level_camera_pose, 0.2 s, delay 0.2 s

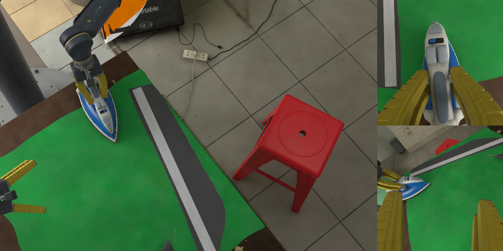R -369 1554 401, 72 55 43, 20 43 -88, 110. L -239 1718 763, 20 89 -41, -90 0 -43, 32. Camera 1818, 4 93 36, 100 -5 0
R408888350572555543520543412110 L440929441520589459410500457032

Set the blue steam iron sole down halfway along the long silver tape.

L441922440519589459410500457000
